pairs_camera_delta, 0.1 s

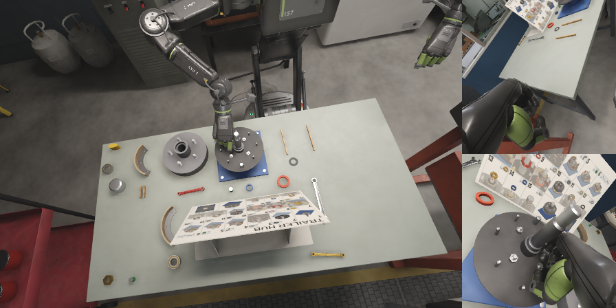R 1 -47 938, 14 40 90, -7 91 -40, 6, tips 17 31 106, 18 63 107, 6 43 70, -9 40 62, -21 39 56. L 692 -335 877, 12 39 91, 54 -80 28, 8, tips 18 -31 106, 18 -63 108, 7 -43 74, -10 -40 66, -22 -39 60. Base. Camera 1761, -11 -40 -91

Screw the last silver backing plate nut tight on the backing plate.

R: position x=+0 y=+0 z=+0 rotation rx=-0.2 ry=+0.1 rz=-0.7 grip=+1 thumb thumb_x=+0 thumb_y=-1 thumb_z=+0 index index_x=-1 index_y=+1 index_z=+0 middle middle_x=+0 middle_y=+0 middle_z=+3 ring ring_x=+0 ring_y=+0 ring_z=+2 little little_x=+0 little_y=+0 little_z=+2 | L: position x=+0 y=+0 z=+0 rotation rx=+0.0 ry=+0.0 rz=+0.0 grip=-1 thumb thumb_x=+0 thumb_y=+0 thumb_z=+0 index index_x=+0 index_y=+1 index_z=+0 middle middle_x=+0 middle_y=+0 middle_z=+0 ring ring_x=+0 ring_y=+0 ring_z=+0 little little_x=+1 little_y=+0 little_z=-1 | base forward=+0 left=+0 turn_left=+0.0
